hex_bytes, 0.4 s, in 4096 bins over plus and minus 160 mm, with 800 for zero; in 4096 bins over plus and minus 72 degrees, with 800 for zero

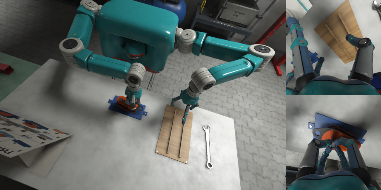R 23 611 372, 0 100 0, -71 0 70, 13, tips 0 -13 122, 13 0 122, 0 13 122, -14 0 122. L 278 567 334, 0 100 0, 99 0 -14, 82, tips 0 48 123, 92 0 112, 0 -48 123, -95 0 110. Base. Camera 703, 11 82 56, 99 -13 0

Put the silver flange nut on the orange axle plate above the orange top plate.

7FA7FF80A800800800FFF80080080080080080080080080080080080080080080080080080058C800800800800800800800800800800800800800800800
